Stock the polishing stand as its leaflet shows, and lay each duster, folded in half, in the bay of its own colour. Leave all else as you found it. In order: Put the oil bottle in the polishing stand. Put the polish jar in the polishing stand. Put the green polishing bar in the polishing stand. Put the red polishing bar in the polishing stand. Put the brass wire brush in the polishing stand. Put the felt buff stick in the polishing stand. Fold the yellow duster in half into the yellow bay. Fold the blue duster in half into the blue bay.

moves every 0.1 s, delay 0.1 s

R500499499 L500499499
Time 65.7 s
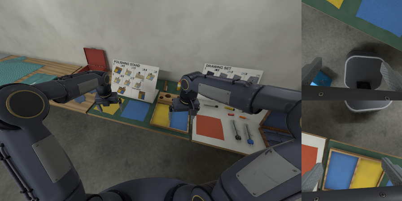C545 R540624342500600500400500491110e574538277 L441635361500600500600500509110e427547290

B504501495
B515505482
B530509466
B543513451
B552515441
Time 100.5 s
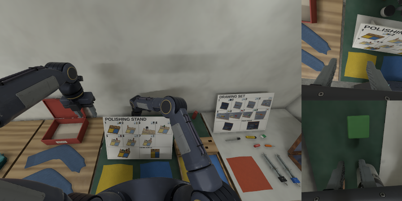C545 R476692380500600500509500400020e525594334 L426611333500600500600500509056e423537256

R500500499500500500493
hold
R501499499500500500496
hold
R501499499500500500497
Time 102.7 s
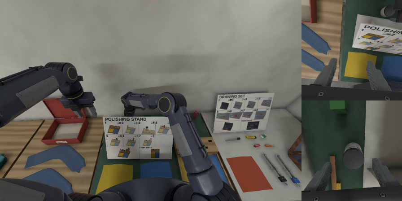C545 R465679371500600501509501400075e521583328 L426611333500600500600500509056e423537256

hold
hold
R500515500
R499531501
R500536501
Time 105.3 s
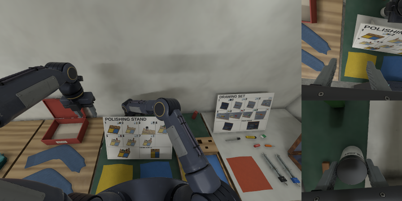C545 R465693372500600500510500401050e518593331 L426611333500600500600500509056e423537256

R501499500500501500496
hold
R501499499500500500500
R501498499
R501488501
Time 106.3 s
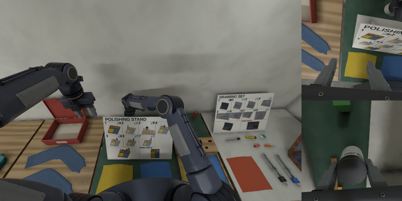C545 R466680376500600500510500400050e521587330 L426611333500600500600500509056e423537256

R512475508
R517479505
R520481503
R523481502
R533488502
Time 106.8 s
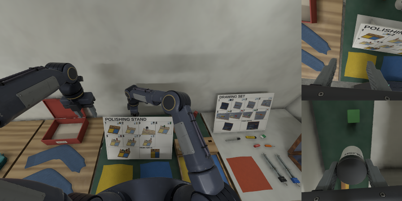C545 R473670380500600500510500400050e526582330 L426611333500600500600500509056e423537256

R544495501
R550498502
R549497503
R548497503
R547497503
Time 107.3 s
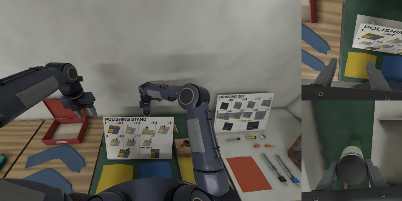C545 R494666382500600500510500400050e542574329 L426611333500600500600500509056e422537256

R548498502
R549499502
R548500502
R546500503
R547500503
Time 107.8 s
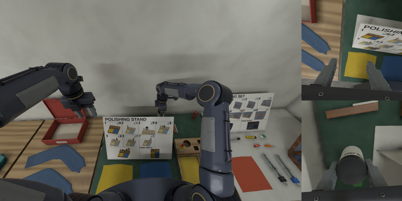C545 R522666384500600500510500400050e561569326 L426611333500600500600500509056e422537256

R548500501
R541501493
R534501486
R530502483
R529503482
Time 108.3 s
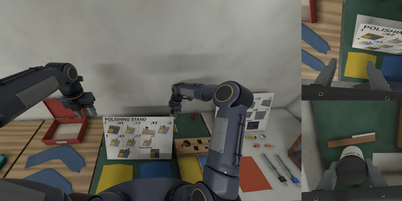C545 R544667382500600500510500400050e573566321 L426611333500600500600500509056e422537256

R529504482
R529504480
R521505471
R512505462
R506504458
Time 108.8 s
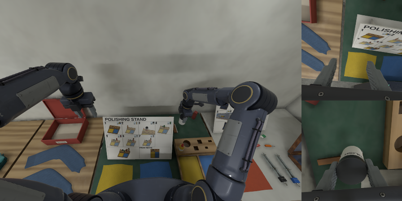C545 R557670370500600500510500400050e580561312 L426611333500600500600500509056e422537256

R505505457
R506506457
R507506458
R504506460
R502506463
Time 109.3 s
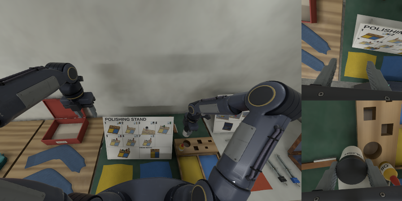C545 R561674348500600501510501400050e583553303 L426611333500600500600500509056e422537256

R500508475500500500500e503499494
R500510487e503504502
R500507495
R500502498
hold
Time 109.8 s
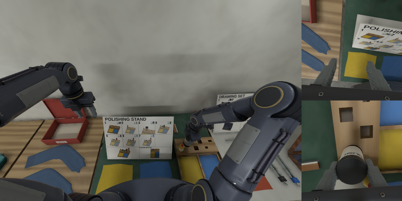C545 R562678339500600500510500400050e583553302 L426611333500600500600500509056e422537256

hold
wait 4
R498502498
R497505497
hold
hold
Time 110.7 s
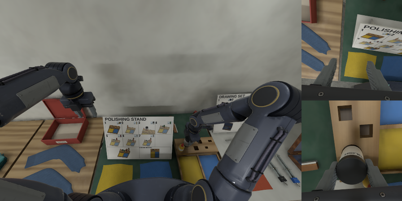C545 R561679338500600500510500400050e583554303 L426611333500600500600500509056e422537256

R500499499
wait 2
R500500500
R499501500
R500502500
R500504499
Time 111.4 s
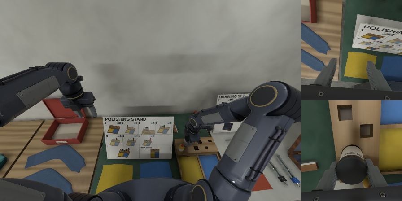C545 R561680338500600500510500400050e583554304 L426611333500600500600500509056e422537256

R500505499
R499505499
R500505499
R500505499
R500504499
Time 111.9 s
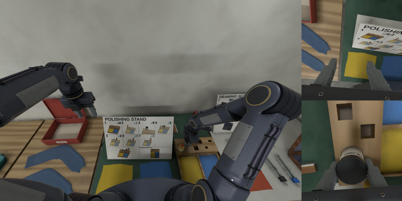C545 R561684338500600500510500400050e582556307 L426611333500600500600500509056e422537256

R500504499
R500504499
R500505499
R500505499
R500505499
